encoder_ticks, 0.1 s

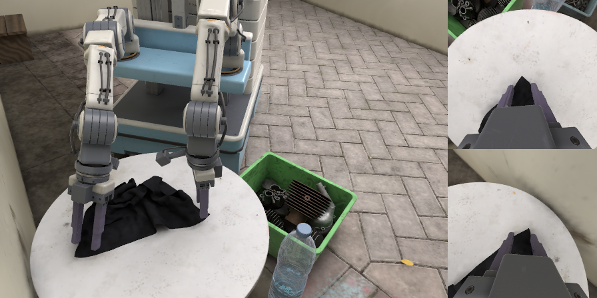R joints -23 72 37 -18 48 37, 954 42 356, 46 -5 -89, -9 -100 0, 36. L joints 7 49 79 0 52 107, 800 251 355, 0 0 -100, 91 42 0, 38. Torso joints 163. Camera 1322 392 960, -77 -14 -62, -21 98 4
1787,2862,2474,1849,2590,2472,36,2131,2609,2943,2051,2640,3268,38,163

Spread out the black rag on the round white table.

1794,2880,2475,1842,2572,2481,36,2131,2627,2947,2052,2617,3268,38,163
